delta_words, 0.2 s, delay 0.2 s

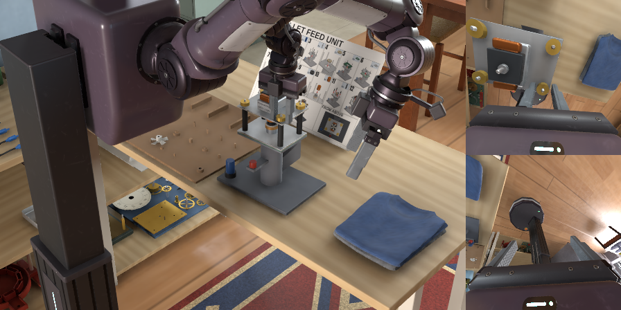R 208 705 1057, -39 92 -9, -15 -16 -98, 110. L 109 893 1531, 0 100 0, 82 0 -57, 32. Base. Camera 1914, -1 55 84, 100 1 0

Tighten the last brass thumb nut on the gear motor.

R right 0 L left 1 ccw 10 B500500500
